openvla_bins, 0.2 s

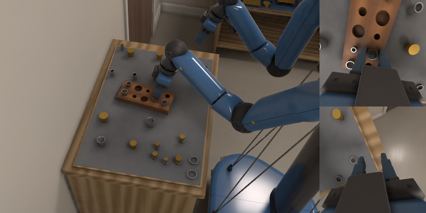R 172 -289 1469, -35 48 80, 39 -71 59, 40. L -6 -61 1354, -27 56 78, 21 -76 62, 31. Base. Camera 1070, 4 -63 -78

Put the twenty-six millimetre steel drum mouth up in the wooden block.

128 128 128 128 128 128 108 128 128 128 128 128 128 108 128 128 128
